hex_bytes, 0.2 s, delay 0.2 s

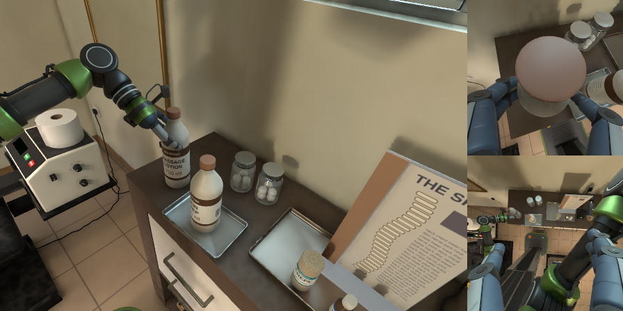R 14 -211 185, 19 94 28, 83 0 -55, 126, tips 0 -75 146, 12 74 147, -12 74 147. L -126 394 542, 54 80 27, 45 0 -89, 68, tips 0 42 145, 12 -43 147, -12 -43 147. Camera 1481, 6 63 78, 100 -10 0

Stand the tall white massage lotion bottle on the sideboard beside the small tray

80080080080080080000080080080080080080080080080080080080080080080093C800800800800800800800800800
